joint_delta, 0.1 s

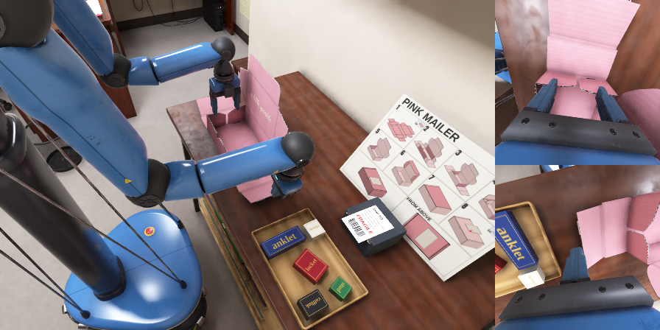R joints 11 8 93 12 -102 -7, 476 -248 84, 1 21 -98, 3 98 21, 0. L joints -8 10 91 0 -100 -84, 492 154 81, 1 0 -100, 100 -3 1, 74. Torso joints 749. Base. Camera 171 -642 764, 30 58 -76, 90 -44 3

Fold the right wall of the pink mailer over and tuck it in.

R498503493498503501500 L501504475501516499501 T499 B500500500
